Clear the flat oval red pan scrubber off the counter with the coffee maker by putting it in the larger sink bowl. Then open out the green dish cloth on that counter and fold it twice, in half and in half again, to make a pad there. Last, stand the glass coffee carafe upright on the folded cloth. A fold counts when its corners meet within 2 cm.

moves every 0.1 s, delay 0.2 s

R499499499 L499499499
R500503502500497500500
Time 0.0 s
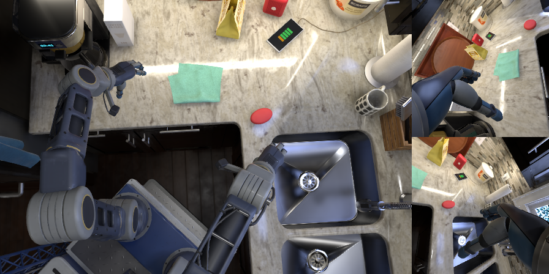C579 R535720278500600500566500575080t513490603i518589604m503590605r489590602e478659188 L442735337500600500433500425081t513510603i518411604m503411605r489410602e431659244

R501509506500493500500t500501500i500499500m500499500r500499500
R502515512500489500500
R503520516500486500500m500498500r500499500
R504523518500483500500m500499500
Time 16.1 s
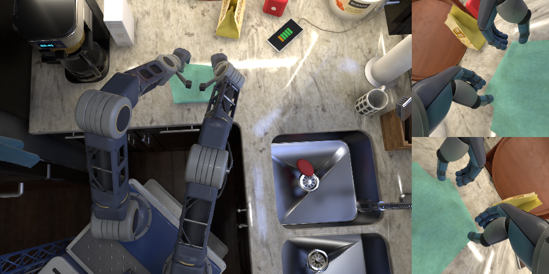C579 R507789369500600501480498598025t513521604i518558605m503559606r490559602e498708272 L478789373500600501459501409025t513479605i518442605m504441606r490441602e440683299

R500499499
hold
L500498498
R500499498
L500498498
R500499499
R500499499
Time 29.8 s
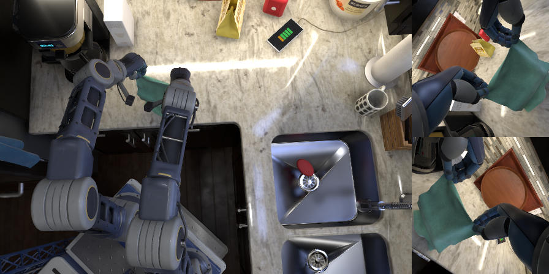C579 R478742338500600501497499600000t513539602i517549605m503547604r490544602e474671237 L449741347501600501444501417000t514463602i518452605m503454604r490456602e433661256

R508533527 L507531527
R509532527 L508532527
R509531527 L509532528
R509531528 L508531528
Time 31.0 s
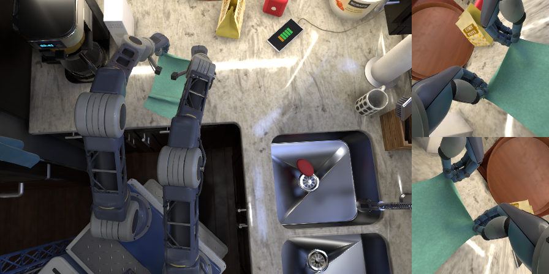C579 R490782375500600501497499600000t513539602i517549605m503547604r490544602e483710274 L460782385501600501444501417000t514463602i518452605m503454604r490456602e440686302

R504515512 L503515512
R503513507 L502513507
R502510503 L500510504
R501508501 L500508502
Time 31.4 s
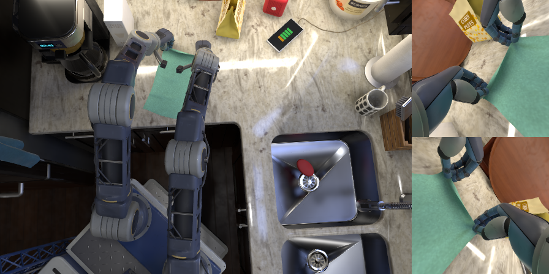C579 R493791382500600502497498600000t513539602i517549605m503547604r490544602e485722279 L462790392501600501444501417000t514463602i518452605m503454604r490456602e441694308

R500503500
hold
hold
hold
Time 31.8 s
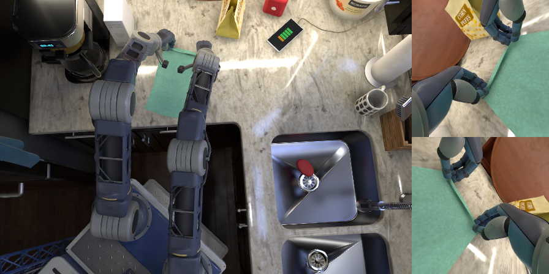C579 R493793384500600502497498600000t513539602i517549605m503547604r490544602e485724280 L463793393501600501444502417000t514463602i518452605m503454604r490456602e441695310

hold
L499500499i499509497
R500501499t501505498i500493498m501499500r499501500 L500500499t500494498i499507498m500501500r500499500
R500501500t500495501i500499499m500503501r499506500 L501499500t499504501i500501499m500496501r500494500
R500501501t500488502i500503500m500506501r500507499 L501499501t499511502i500496500m500493501r500491500
R500500501t500487502i500505500m500506501r500508500 L501499502t499512502i500495500m500493501r500492500
R499500501t500488502i500509501m500507501r500507500 L502499501t499511502i500493501m500494501r500493500
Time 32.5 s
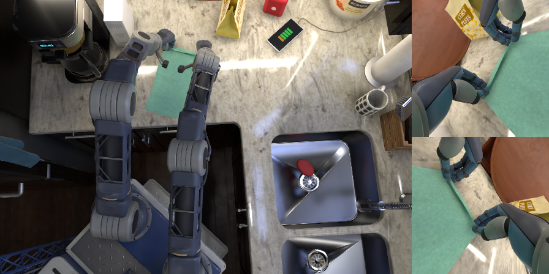C579 R493794384500600502497498600002t513534603i517548604m503549604r489549602e485725280 L463793393501600501444502417003t513467603i518451605m503451604r490451602e441696310

R499500501t500491501i500508501m500506501r500506500 L502499501t500507501i500493501m500495501r500495500
R499500501t500491500i500509500m500507500r500505500 L502499501t500506500i500493500m500496500r500495500
R499500501t500491500i500508500m500507500r500504500 L502499501t500506500i500494500m500497500r500496500
R500500501t500490500i500507500m500507500r500504500 L502499501t500507500i500494500m500496500r500496500
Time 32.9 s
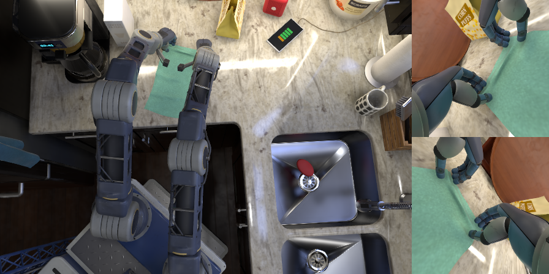C579 R493793385500600502497498600021t513523604i517558605m503557605r489557602e486727281 L463793395501600501444502417021t513477604i517443606m503444605r490444602e442696310

R500500501t500489500i500507500m500508500r500505500 L501499501t500508500m500496500r500496500
R500500501t500491500i500502500m500503500 L501499501t500508500i500497500m500496500r500496500
R499501501t500491500i500501500m500502500r500504500 L501499501t500509500i500497500m500495500r500495500
R499501502i500499500m500499500 L501499501
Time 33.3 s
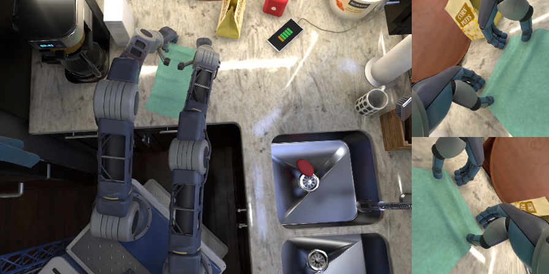C579 R493794387500600502497498600039t513514604i517566605m503565605r489562602e486730281 L464793396501600501444502417034t513484604i518437606m503439605r490439602e443697311

Rt500495501 L501499501i500499500
R500501500
Rt500499501 Lt499500500
Rt500501500 Lt499499500
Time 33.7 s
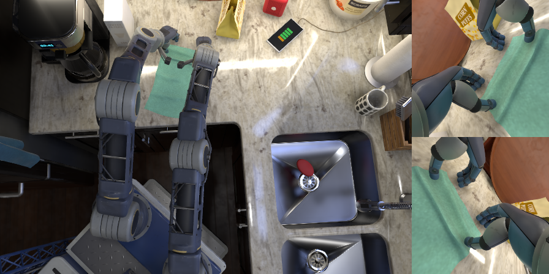C579 R493793388500600502497498600043t513509604i517565605m503564605r489565602e486732282 L465793396501600501444502417042t513490604i518435605m503435605r490435602e443698311

Rt500502500 L500500499t499498500
Rt500503500
Lt499497501
R500501499t500504500 L500499499
R500497499t499505500 L500495499t499496500
R500492498t500503500r500497500 L499491499t499497500i500499500r500499500
R498485495t500502500m500501500r500501500 L499485495t500499500
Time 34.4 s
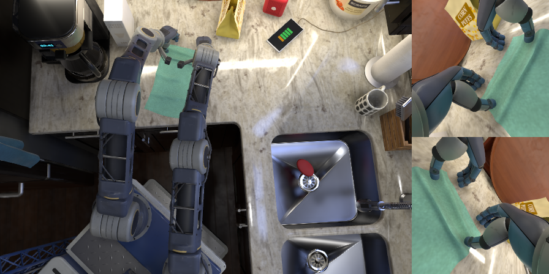C579 R493793388500600501497499600042t513510604i517565605m503564605r489565602e486732282 L465793396501600501444501417040t513488605i518435605m503435605r490435602e444697311

R496480490t500499500i500502500m500503500r500503500 L498481489t500502500i500498500m500498500r500498500
R494480482 L495481481
R492484475t500498500i500502500r500503500 L492484475t500503500i500498500m500497500r500498500
R493488475m500501500 L493487477
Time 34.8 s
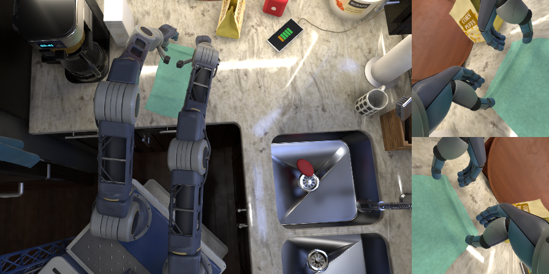C579 R492787385500600502497498600041t512513604i517566605m503566605r489566602e484720279 L464787393501600501444502417040t512487605i518434605m503434605r490434602e443691306

R495491481 L494491482m500499500
R497495489 L497495489
hold
hold
